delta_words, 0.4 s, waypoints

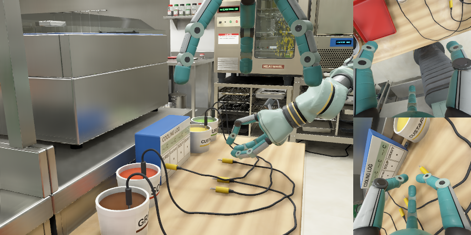R 148 271 781, -76 57 31, 53 82 -21, 20, tips 0 -18 147, 15 9 146, -16 9 147. L 84 39 400, 0 100 0, 22 0 98, 142, tips 0 82 147, 71 -41 147, -71 -41 147. Camera 328, 0 24 97, 100 1 0

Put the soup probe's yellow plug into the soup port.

R right 10 down 25 away 18 tipaway 0 close 1t500500500i500500500m500500500 L right 0 tipaway 0
